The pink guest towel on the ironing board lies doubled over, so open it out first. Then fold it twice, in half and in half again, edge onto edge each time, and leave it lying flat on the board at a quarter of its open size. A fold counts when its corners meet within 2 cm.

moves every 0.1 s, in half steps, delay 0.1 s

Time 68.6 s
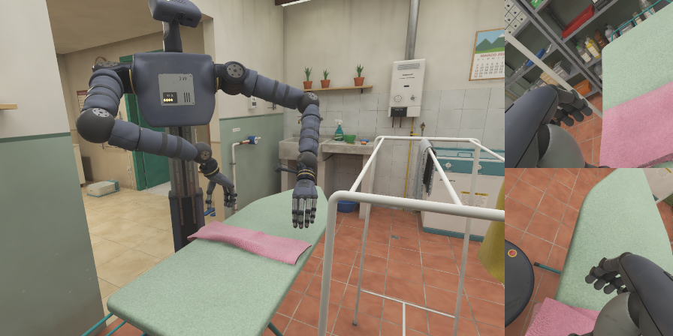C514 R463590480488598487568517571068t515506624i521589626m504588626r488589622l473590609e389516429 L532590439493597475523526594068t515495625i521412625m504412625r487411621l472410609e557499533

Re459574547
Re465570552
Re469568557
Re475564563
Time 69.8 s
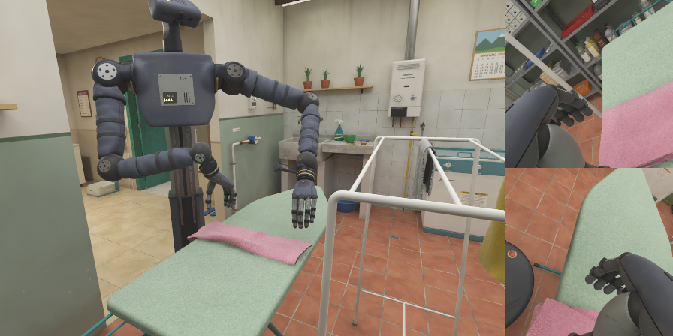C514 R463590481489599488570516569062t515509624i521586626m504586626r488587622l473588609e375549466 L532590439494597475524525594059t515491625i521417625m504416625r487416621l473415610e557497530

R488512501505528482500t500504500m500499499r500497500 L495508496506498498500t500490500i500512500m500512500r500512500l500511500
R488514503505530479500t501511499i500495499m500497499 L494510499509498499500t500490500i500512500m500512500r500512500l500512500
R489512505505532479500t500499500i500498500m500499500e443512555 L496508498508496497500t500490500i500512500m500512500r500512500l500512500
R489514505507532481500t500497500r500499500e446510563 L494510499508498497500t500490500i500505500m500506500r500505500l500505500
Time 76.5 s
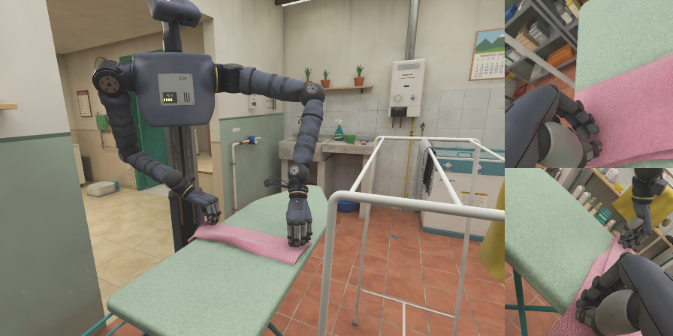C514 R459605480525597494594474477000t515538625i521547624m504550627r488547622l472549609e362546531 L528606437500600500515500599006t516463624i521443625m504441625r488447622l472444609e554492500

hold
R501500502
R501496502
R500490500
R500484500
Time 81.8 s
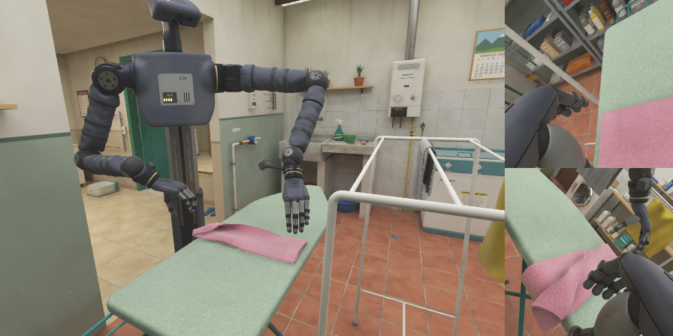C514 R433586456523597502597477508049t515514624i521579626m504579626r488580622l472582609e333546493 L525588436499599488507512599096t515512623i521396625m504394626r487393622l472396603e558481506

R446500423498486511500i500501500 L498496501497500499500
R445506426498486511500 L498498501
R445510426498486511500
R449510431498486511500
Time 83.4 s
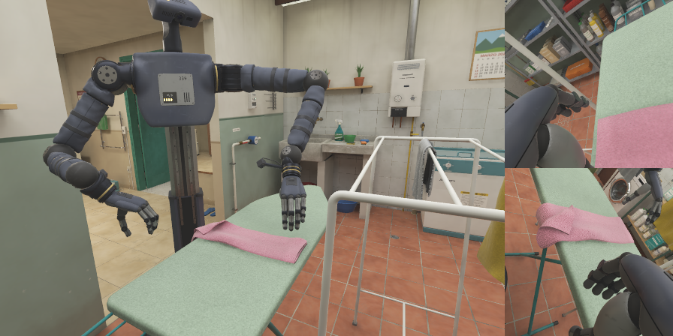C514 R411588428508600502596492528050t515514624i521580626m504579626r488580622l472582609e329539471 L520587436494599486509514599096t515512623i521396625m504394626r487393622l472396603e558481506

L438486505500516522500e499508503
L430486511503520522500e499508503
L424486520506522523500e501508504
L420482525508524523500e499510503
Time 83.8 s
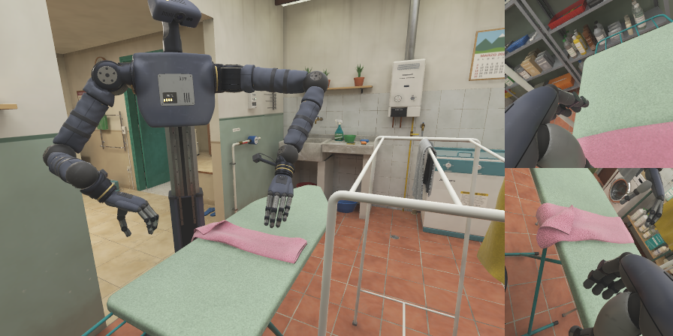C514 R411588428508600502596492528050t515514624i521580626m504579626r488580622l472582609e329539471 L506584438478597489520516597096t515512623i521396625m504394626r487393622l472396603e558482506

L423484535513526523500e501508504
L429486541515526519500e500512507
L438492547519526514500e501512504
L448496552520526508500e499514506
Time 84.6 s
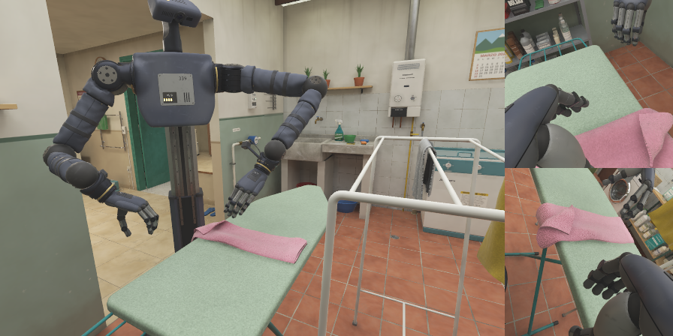C514 R411588428508600502596492528050t515514624i521580626m504579626r488580622l472582609e329539471 L483581457467591524550495587096t515512623i521396625m504394626r487393622l472396603e558487508

L512512521513502477500e498512504
L518512509508498473500
L526510499503494472500
L528506488498490472500
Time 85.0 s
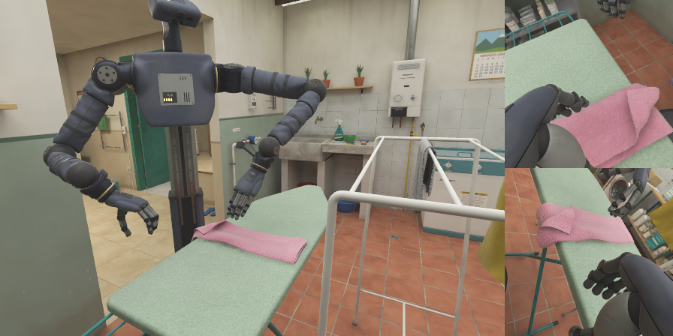C514 R411588428508600502596492528050t515514624i521580626m504579626r488580622l472582609e329539471 L486584461483593532548479585096t515512623i521396625m504394626r487393622l472396603e557489508

L529502483495486475500
L529498478492484477500
L528496477491484480500
L523494477490486482500
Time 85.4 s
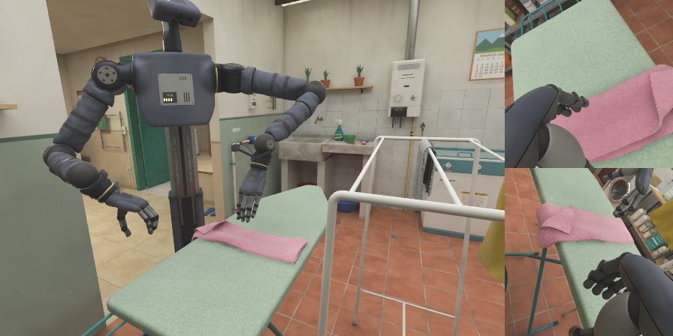C514 R411588428508600502596492528050t515514624i521580626m504579626r488580622l472582609e329539471 L493584457497596527534475591096t515512623i521396625m504394626r487393622l472396603e557491509

L518492480490488485500
L515494483491490490500
L511494488494494494500
L506498494498498497500
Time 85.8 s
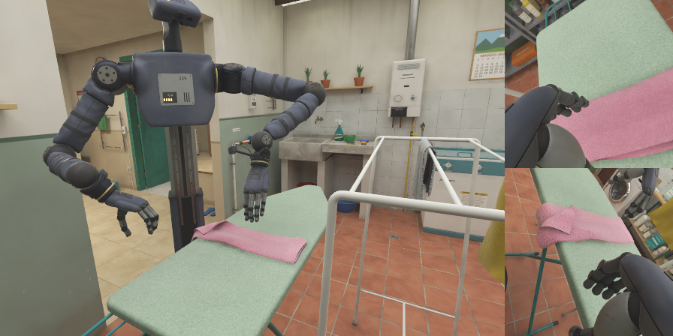C514 R411588428508600502596492528050t515514624i521580626m504579626r488580622l472582609e329539471 L497583453504598521524479595096t515512623i521396625m504394626r487393622l472396603e557492510

hold
hold
hold
L488504508503494501500t500494502i500507501m500507500r500507500l501505503
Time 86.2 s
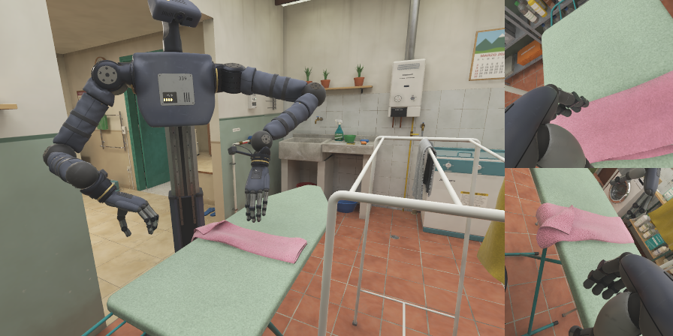C514 R411588428508600502596492528050t515514624i521580626m504579626r488580622l472582609e329539471 L498582452505598521524479595096t515512623i521396625m504394626r487393622l472396603e557492510

L475508517504486499500t500489502i500512501m500512500r500512500l501509505
L462514526507480500500t500487501r500512500e490520478
L454518529510476500500t500489500m500511500r500512500l500510504e485530474
L450520529512474499500t499491500i500506499m500510500r500505500l500505502e481538472
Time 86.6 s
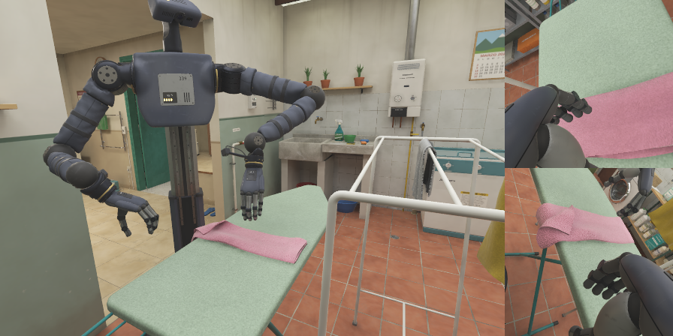C514 R411588428508600502596492528050t515514624i521580626m504579626r488580622l472582609e329539471 L491585457502597526511474596077t516499625i521408626m504406626r487407622l473408608e555496506

L449520532512474499500t499497500i500502500m500504500r500505500l500503501e478542474
L450518534512474499500t500496500i500503500m500504500r500504500e476540475
L450518534513474501500m500501500e474540476
L450520534511474502500t501485499i500507500m500505499r500502500e472540476
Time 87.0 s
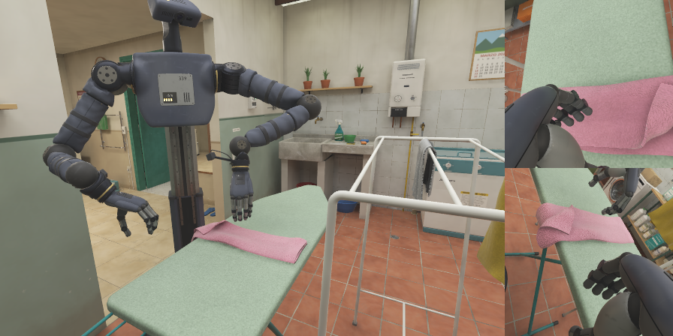C514 R411588428508600502596492528050t515514624i521580626m504579626r488580622l472582609e329539471 L480589464496594534492465594066t515493625i521411626m504413626r487413622l473411609e550505501

L452522532510474500500t500499500i500499500m500501500e469544480
L455522530510476500500t500485499i500508500m500505500
L462522526509480499500t499507500i500499500m500499500
L476528518506488498500
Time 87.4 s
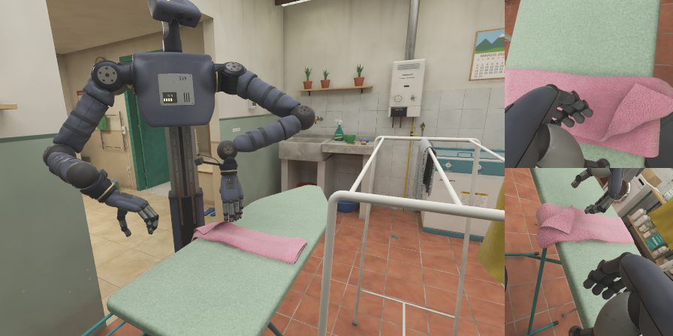C514 R411588428508600502596492528050t515514624i521580626m504579626r488580622l472582609e329539471 L470594471489591540476459588051t515483624i521417626m504416625r487413622l473411609e543514497

L488532511
L490528509
L489520512
L484512516
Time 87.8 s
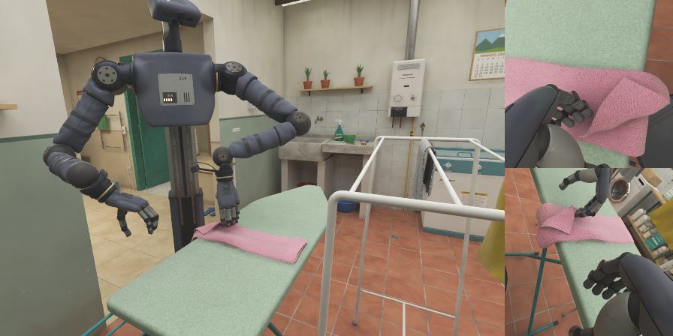C514 R411588428508600502596492528050t515514624i521580626m504579626r488580622l472582609e329539471 L467599473489591540475458587064t514493625i521414626m504414625r487413622l473411609e540518497

L482504517
L480496516
L478490515
L478484515e492504491
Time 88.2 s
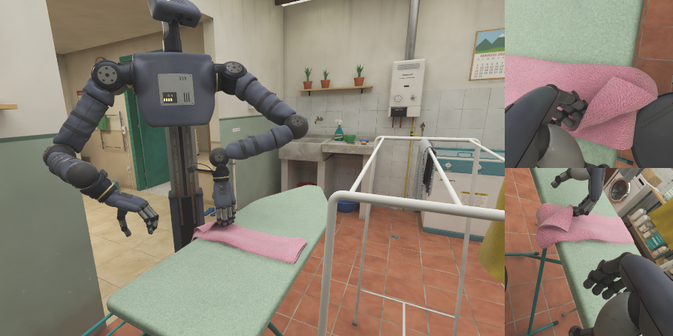C514 R411588428508600502596492528050t515514624i521580626m504579626r488580622l472582609e329539471 L463599477489591540475458587064t514493625i521414626m504414625r487413622l473411609e538521497

L478480515e493502490
L480480521e495506496
L481482530e494510502
L481488539496500501500e491516508
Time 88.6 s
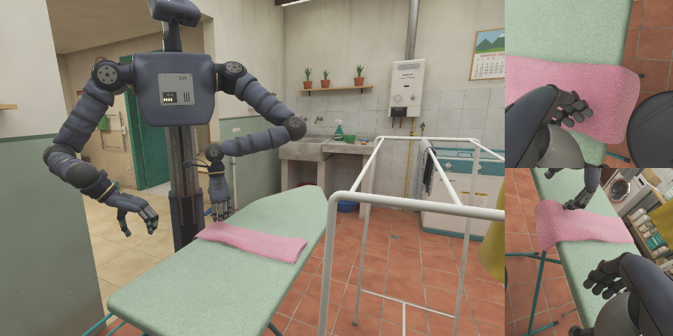C514 R411588428508600502596492528050t515514624i521580626m504579626r488580622l472582609e329539471 L459595481489591540475458587064t514493625i521414626m504414625r487413622l473411609e536522496

L481498544492500498500
L482506548488500496500
L481506547484500494500
L483494536478496493500
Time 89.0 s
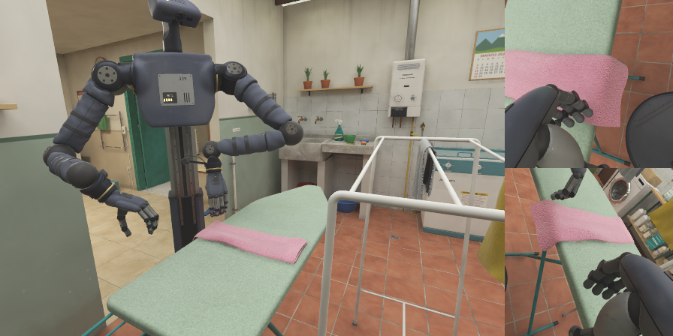C514 R411588428508600502596492528050t515514624i521580626m504579626r488580622l472582609e329539471 L455595491491594532474467591064t514493625i521414626m504414625r487413622l473411609e533528500

L487480516476492492500
L494476492473488492500
L499478469471484489500e470520491
L502482453472480487500e467518484
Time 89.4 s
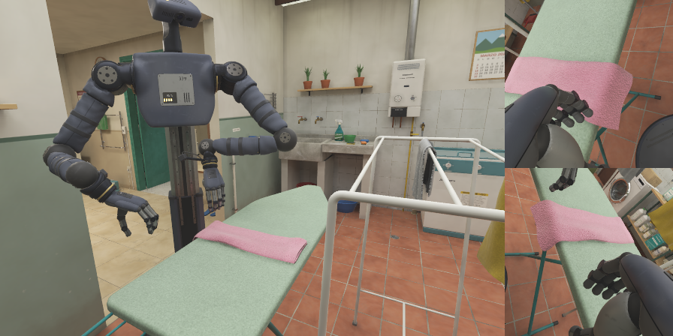C514 R411588428508600502596492528050t515514624i521580626m504579626r488580622l472582609e329539471 L454591489495599512464487593064t514493625i521414626m504414625r487413622l473411609e527534502

L502488443472480487500e466518482
L502494450476482490500e472514487
L503496462483486492500e479510490
L504496481
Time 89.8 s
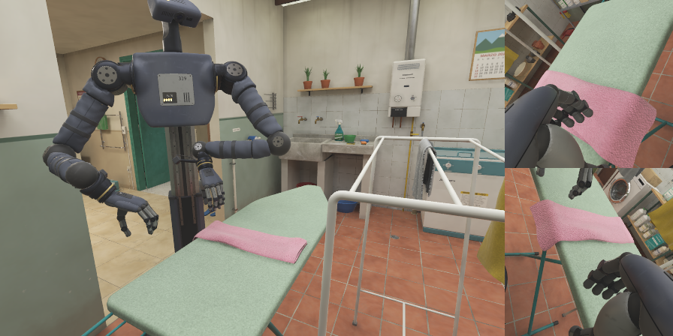C514 R411588428508600502596492528050t515514624i521580626m504579626r488580622l472582609e329539471 L455589478502600495452506588064t514493625i521414626m504414625r487413622l473411609e521537499

L501498494496498498500
hold
hold
L497506499495496496500t501505500i500495500m500495500r500495500l500496499
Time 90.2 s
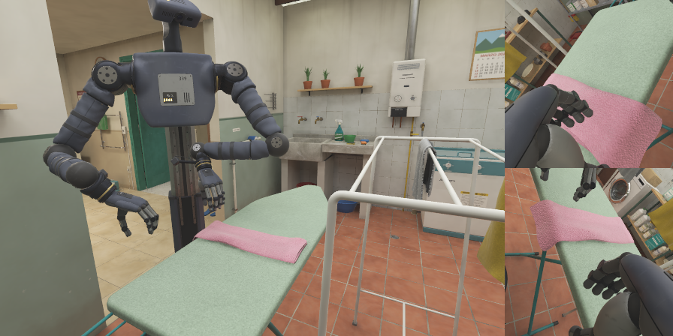C514 R411588428508600502596492528050t515514624i521580626m504579626r488580622l472582609e329539471 L455589477503600493451508587064t514493625i521414626m504414625r487413622l473411609e521537499

L492510496490492492500t501513500i500487500m500486500r500488500l499489496e473520511
L487514492484488487500t501519498i500484499m500481500r500483500l500487494e460546566
L487518492479484483500i500488499m500485500l500490495e448558602
L489522495477482480500i500492499r500492500l500493496e439552599
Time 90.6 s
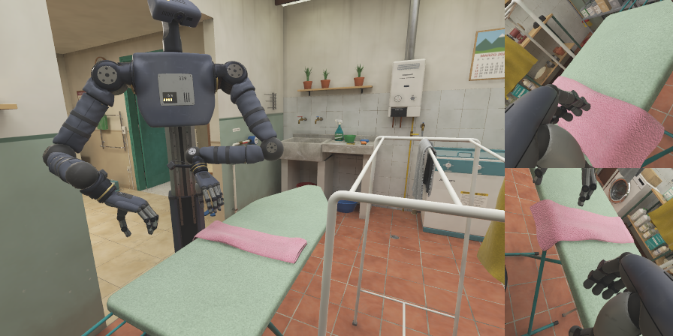C514 R411588427508600502596492528050t515514624i521580626m504579626r488580622l472582609e329539471 L453592475513598483445521581096t515510623i521398625m504396625r487397622l473400604e513545510

L488522493474482479500r500496500l499496498e433538576
L486522490474482479500e429530560
L486522490475482481500e430524547
L486524490475482481500e431518537
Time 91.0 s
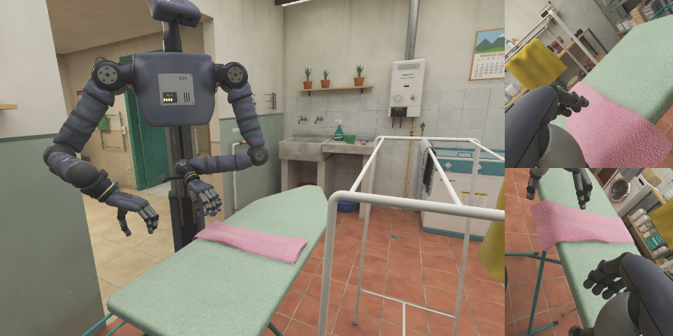C514 R411588428508600502596492528050t515514624i521580626m504579626r488580622l472582609e329539471 L451596473531590469440543567096t516512623i521395625m504394625r487393622l472396602e498552523

L487528492476484482500e431514530
L489536498479490483500e439510527
L492544503480496482500e442506525
L493550504483498482500e442502522
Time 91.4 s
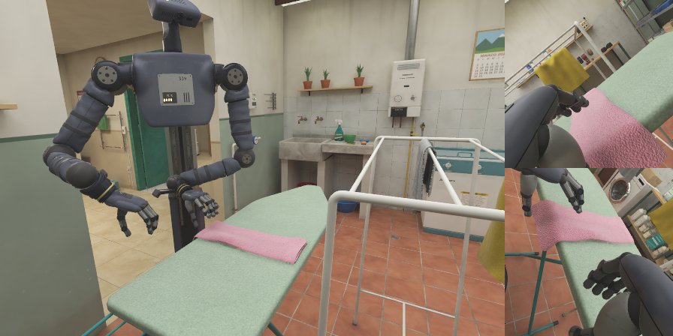C514 R411588428508600502596492528050t515514624i521580626m504579626r488580622l472582609e329539471 L449603472545579458442562554096t516512623i521395625m504394625r487393622l472396602e485555529

L494552506484500484500e439500517
L501546502485502486500e451500514
L511534498491502490500e466498511
L522518490497500495500e489498512
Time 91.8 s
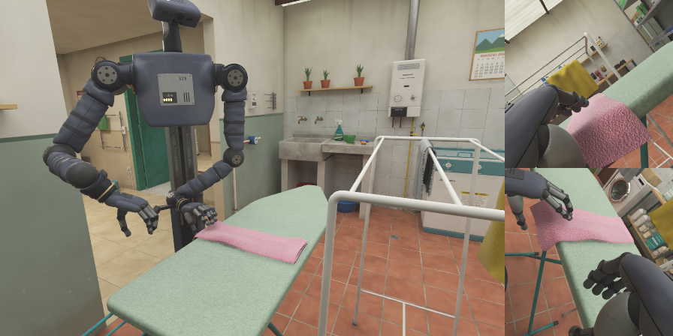C514 R411588428508600502596492528050t515514624i521580626m504579626r488580622l472582609e329539471 L450612472553569450450573547096t516512623i521395625m504394625r487393622l472396602e474554532

L530506484e507500514
L537502483500500500500e518502517
L535500481
L529500485
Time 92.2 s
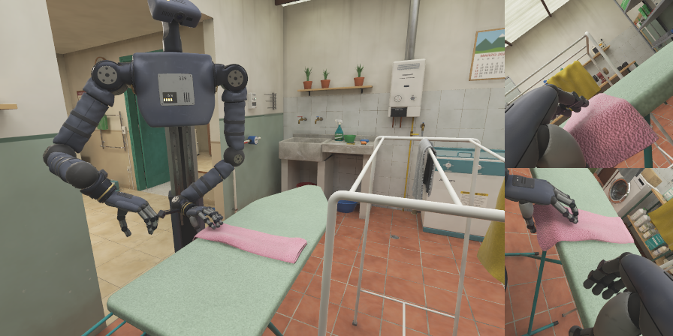C514 R411588428508600502596492528050t515514624i521580626m504579626r488580622l472582609e329539471 L456613468553569450450573547096t516512623i521395625m504394625r487393622l472396602e477554535

L521500488
L512500492
hold
hold
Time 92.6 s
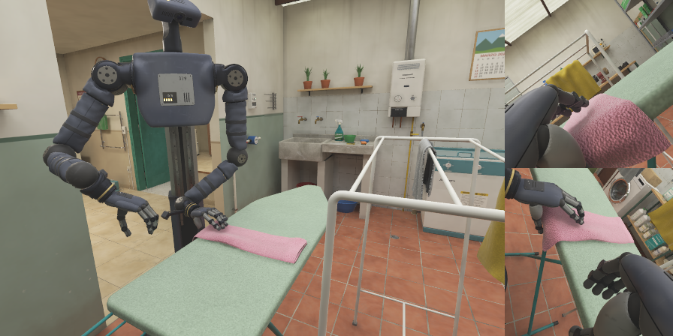C514 R411588428508600502596492528050t515514624i521580626m504579626r488580622l472582609e329539471 L459613466553568450450573547096t516512623i521395625m504394625r487393622l472396602e479554535

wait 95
L498498504499500498500t499488502i500506501m500506500r500506500l500504502
L493498507496500498500t499482502i500512501m500512500r500512500l501509505
L492498506495500496500t500483501m500512500
L493498504494500494500t500488500i500506499m500512500r500511500
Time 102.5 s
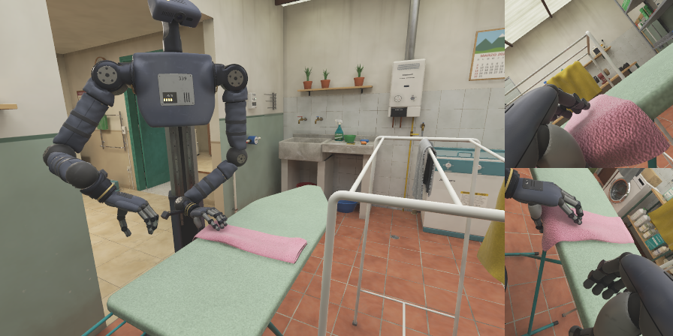C514 R411588428508600502596492528050t515514624i521580626m504579626r488580622l472582609e329539471 L458613467554567449451574546081t515500624i521405627m504402625r487402622l472402605e478554535

L493498504494500494500t500488500i500507499m500512500r500511500l500507503
L494500506497500495500t500492500i500510499m500512500r500511500l500508502
L496500505497500495500t500497500i500510500m500511500r500511500l500509502
L496498505494500494500i500505500m500505500r500505500l500506501
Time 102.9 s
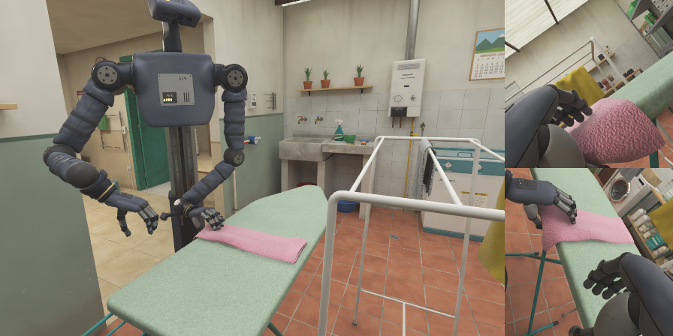C514 R411588428508600502596492528050t515514624i521580626m504579626r488580622l472582609e329539471 L457613468557563447454578543062t516493624i521415625m504416625r487415622l473411609e475554534

L493496504i500501500m500501500r500505500l500506500
L492496506t500483499i500507499m500503499r500505500l500507500e487500509
L488496508t502467495i500515498m500508498e487498516
L488494511504498502500t503457489i500522496m500512497r500504500l500504500e491498518
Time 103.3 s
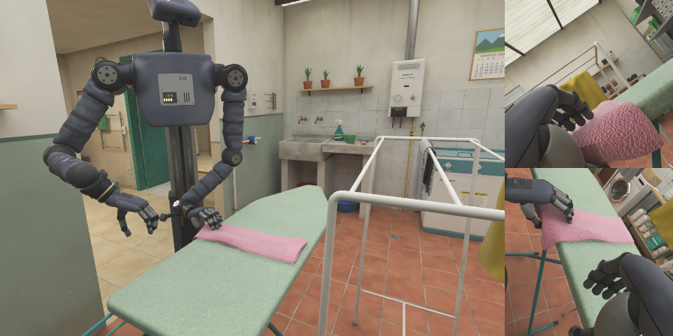C514 R411588428508600502596492528050t515514624i521580626m504579626r488580622l472582609e329539471 L456612469558560445456580541051t515487624i521422625m504421625r487422622l473420609e472554535

L488486508505500504500t503465490i500518497m500512498r500506500l500506500e502498518
L491480504504500507500t501478494i500513498m500509500r500509500l500509500
L486472507506500508500t500485496i499509499m500506500r500509500l500509500
L486468507507500507500t499489498i500505500r500508500l500508500
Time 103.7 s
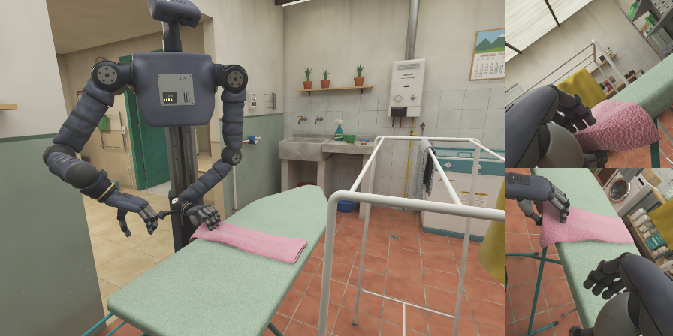C514 R412588427508600502596492528050t515514624i521580626m504579626r488580622l472582609e329539471 L453610470556564448453577543020t517468622i521435624m504433624r487430622l472428609e473554539

L498476504506500506500t498505502i500500501m500502501r500507500l500507500
L503478501507500507500t499509503i500499501
L508478497507500507500r500504499l500504500
L511476495504500507500t500503501i500501500m500501500r500503500l500503500
